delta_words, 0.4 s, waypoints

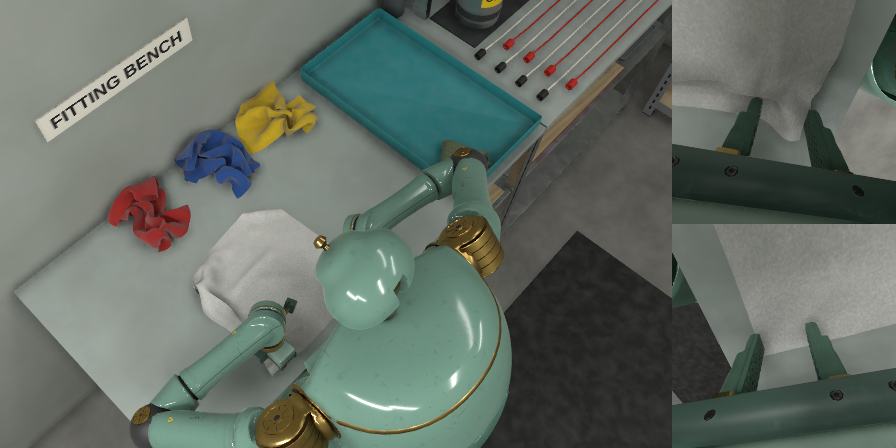R 66 1552 745, 0 100 1, -73 -1 69, 44. L -132 1550 530, 0 100 0, 73 0 -69, 44. Base. Camera 2330, 1 87 49, 100 -1 0

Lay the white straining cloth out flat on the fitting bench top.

R down 5 tipaway 0 L down 5 tipaway 0 open 1 B500500500
